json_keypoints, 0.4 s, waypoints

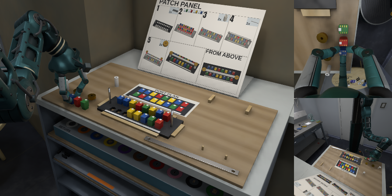R 533 31 36, 0 0 -100, -53 85 0, 16, tips 0 -17 152, 16 9 151, -11 6 149. Base. Camera -177 -289 464, 86 9 -51, 10 -99 0
{"arm": {"points": [533.3, 31.0, 156.0, 542.8, 15.7, 36.0, 523.9, 45.8, 36.0], "thumb": [0.0, -17.5, 151.8], "index": [15.5, 9.0, 151.4], "middle": [-11.1, 6.4, 149.4]}, "base": [0.0, 0.0, 0.000]}

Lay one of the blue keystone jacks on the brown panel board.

{"arm": {"points": [533.5, 30.9, 154.5, 544.0, 14.0, 34.5, 522.9, 47.6, 34.5], "thumb": [0.0, -20.3, 152.1], "index": [17.2, 10.4, 152.1], "middle": [-13.5, 7.6, 149.9]}}
